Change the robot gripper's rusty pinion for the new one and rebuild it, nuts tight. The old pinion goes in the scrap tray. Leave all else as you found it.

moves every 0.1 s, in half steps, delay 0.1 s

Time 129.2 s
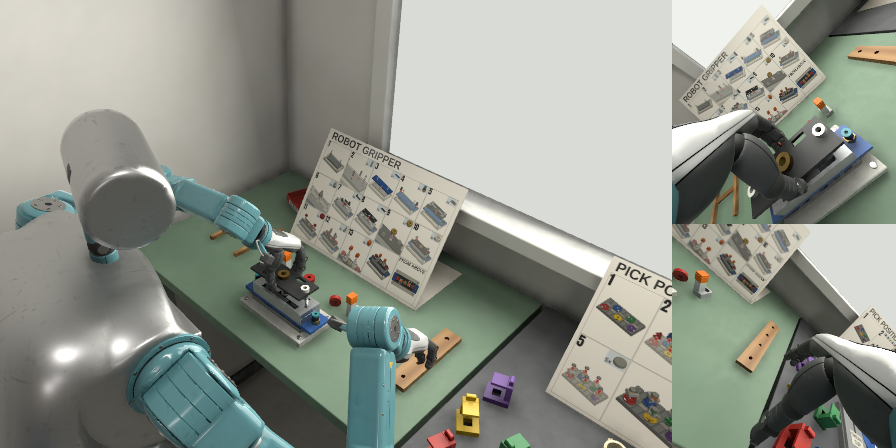C534 R536714445500600500575500567096t515488623i521606624m504606625e511711372 L478714512500600500430500428052t515488624i521421625m504420625e404676540

L504512503
L502512500
L500510500
L500510502
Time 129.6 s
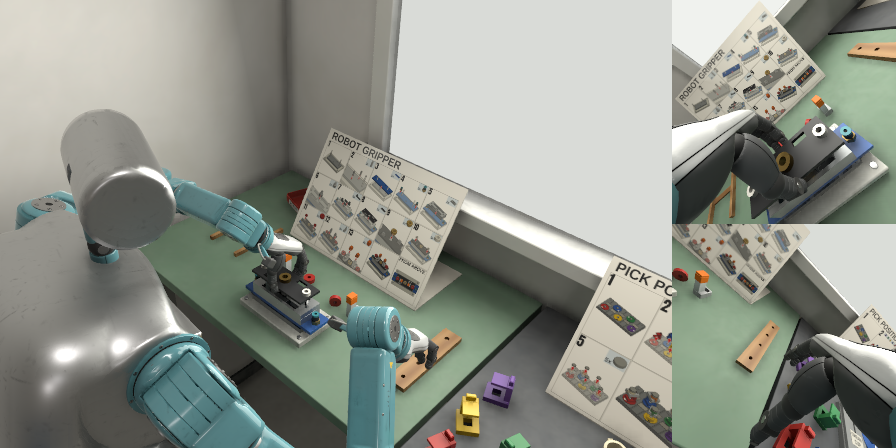C534 R536714445500600500575500567096t515488623i521606624m504606625e511711372 L479716513500600500430500428052t515488624i521421625m504420625e404677540

L500508502
L500504500
L500502500
hold
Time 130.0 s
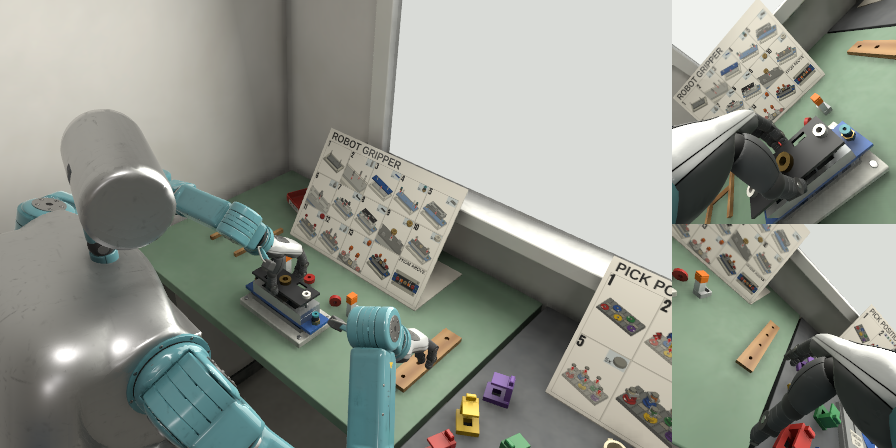C534 R536714445500600500575500567096t515488623i521606624m504606625e511711372 L479718513500600500430500428052t515488624i521421625m504420625e404678539

hold
hold
L500502500
L500506500
L500510500
